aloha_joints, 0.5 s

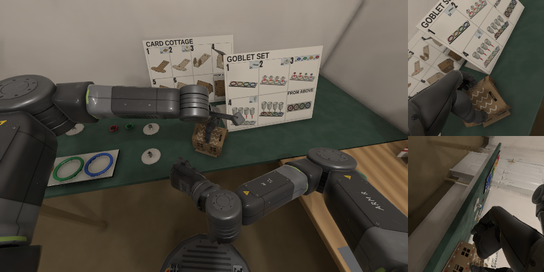R joints 75 17 -96 136 1 -83 4, 386 71 48, 87 -3 -50, 0 100 -5, 0, tips 21 44 80, 17 48 125, 6 43 74, -10 40 66, -22 39 59. L joints 107 24 -96 109 59 -72 73, 515 -3 80, 1 0 -100, -95 31 -1, 73, tips 15 -3 124, 21 -91 125, 4 -91 125, -13 -90 122, -27 -92 108. Torso joints 177. Base. Head 3 40. Camera 163 4 473, 64 4 -77, 5 -100 -1
[1.859, 0.426, -1.677, 1.894, 1.027, -1.250, 1.276, 0.76, 0.015, -0.003, 0.124, 0.021, -0.091, 0.125, 0.004, -0.091, 0.125, -0.013, -0.090, 0.122, -0.027, -0.092, 0.108, 1.307, 0.305, -1.671, 2.371, 0.012, -1.441, 0.075, 0.00, 0.021, 0.044, 0.080, 0.017, 0.048, 0.125, 0.006, 0.043, 0.074, -0.010, 0.040, 0.066, -0.022, 0.039, 0.059, 0.177, 0.000, 0.000, 0.000, 0.053, 0.699]

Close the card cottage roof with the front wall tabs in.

[1.858, 0.506, -1.680, 2.022, 1.001, -1.336, 1.397, 0.59, 0.015, -0.012, 0.124, 0.021, -0.087, 0.125, 0.004, -0.089, 0.125, -0.012, -0.087, 0.122, -0.027, -0.088, 0.109, 1.308, 0.305, -1.670, 2.371, 0.014, -1.441, 0.075, 0.00, 0.021, 0.044, 0.080, 0.017, 0.049, 0.125, 0.006, 0.044, 0.074, -0.010, 0.040, 0.066, -0.022, 0.039, 0.060, 0.177, 0.000, 0.000, 0.000, 0.053, 0.699]
